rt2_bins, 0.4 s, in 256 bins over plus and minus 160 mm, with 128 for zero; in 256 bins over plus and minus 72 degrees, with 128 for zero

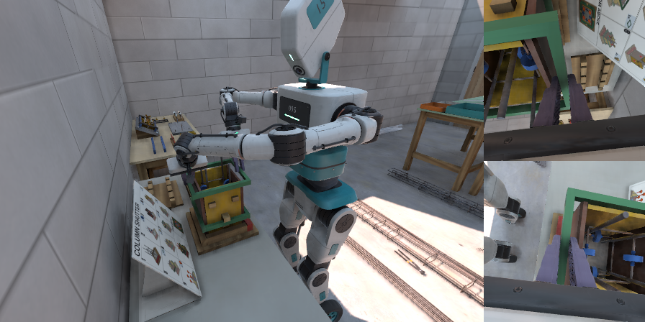R 346 -74 992, 4 45 -89, 100 3 7, 15. L 568 -71 990, 0 -60 -80, 100 3 -2, 14. Base. Camera 632 719 1439, -32 -84 -44, -93 37 -3

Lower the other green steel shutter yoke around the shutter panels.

0 128 127 114 132 126 128 255 128 128 114 132 135 128 255 128 128 128
